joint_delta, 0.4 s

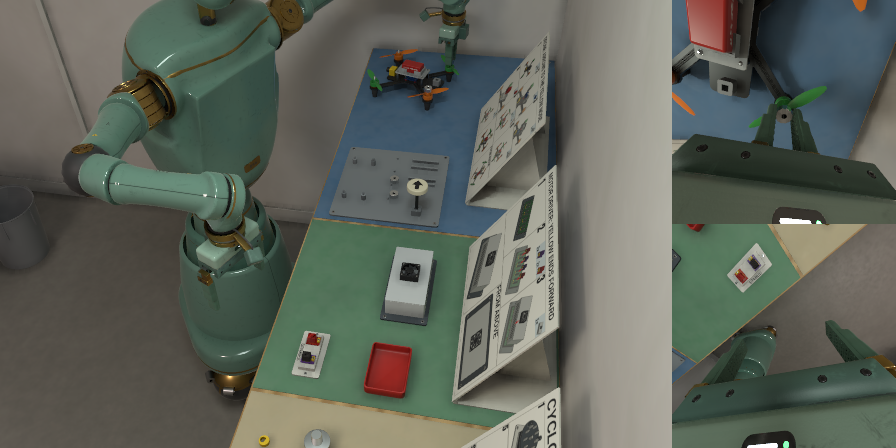R joints 122 57 -107 75 -119 118 157, 539 -434 1067, 0 0 -100, 0 -100 0, 110. L joints 48 94 -51 73 125 -96 -161, 347 682 929, 0 0 -100, -19 98 0, 21. Torso joints 294. Base. Camera 1234 -983 2006, -46 56 -68, 80 60 -4

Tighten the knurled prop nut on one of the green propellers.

L500501500499501500496515 B500500500
